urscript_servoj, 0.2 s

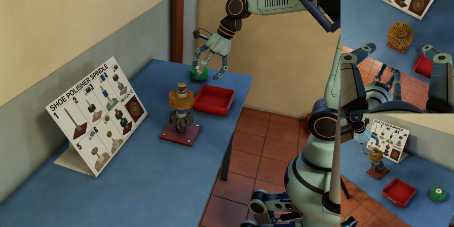R joints 2 -15 109 17 55 80, 408 45 294, 36 22 -91, 5 -97 -22, 92, tips 0 -59 146, 45 26 147, -45 26 147. Torso joints 155. Camera 56 994 815, 37 -73 -58, -89 -46 0
servoj([0.0384, -0.2600, 1.9032, 0.3042, 0.9567, 1.3986])
rq_move(89)
set_thumb([0.000, -0.059, 0.146])
set_index([0.045, 0.026, 0.147])
set_middle([-0.045, 0.026, 0.147])
set_torso([0.155])

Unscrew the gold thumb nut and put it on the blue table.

servoj([-0.0840, -0.0400, 1.5744, 0.0679, 1.2445, 1.8049])
rq_move(124)
set_thumb([0.000, -0.050, 0.146])
set_index([0.035, 0.020, 0.147])
set_middle([-0.035, 0.020, 0.147])
